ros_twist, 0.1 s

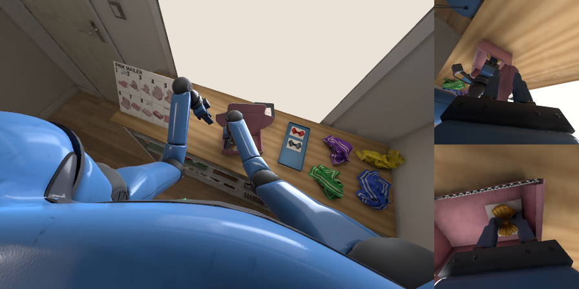R 537 44 22, 0 0 -100, -19 98 0, 41. L 546 168 192, 12 -40 -91, 87 49 -9, 30. Camera 93 16 824, 45 11 -88, 24 -97 0

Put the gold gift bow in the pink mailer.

right_twist: {linear: {x: -0.003, y: 0.001, z: -0.015}, angular: {x: 0.00, y: 0.00, z: 0.00}}
right_gripper: {position: 0.038}
left_twist: {linear: {x: 0.000, y: 0.000, z: 0.000}, angular: {x: 0.00, y: 0.00, z: 0.00}}
left_gripper: {position: 0.030}
